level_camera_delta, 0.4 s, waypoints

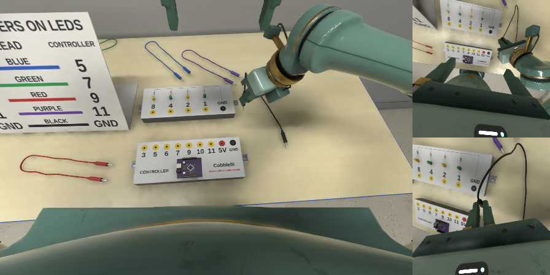R 108 359 274, -30 93 20, 86 18 47, 9. L 17 130 230, 0 100 0, 100 0 0, 110. Base. Head 0 66. Camera 474, 0 91 41, 100 0 0

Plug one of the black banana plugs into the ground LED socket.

R475498509526487507491 L500500500 B500500500
